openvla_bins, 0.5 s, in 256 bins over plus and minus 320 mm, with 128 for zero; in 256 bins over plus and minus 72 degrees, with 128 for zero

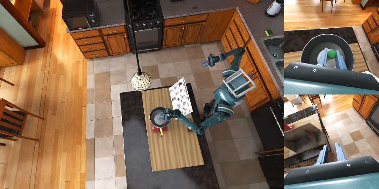R 691 -338 1881, -69 27 67, 3 -91 40, 24. L 174 201 1599, -61 16 77, 24 -89 38, 24. Base. Camera 2900, -7 -40 -91

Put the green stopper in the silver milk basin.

128 128 128 128 128 128 57 128 132 138 128 128 128 1 128 128 128
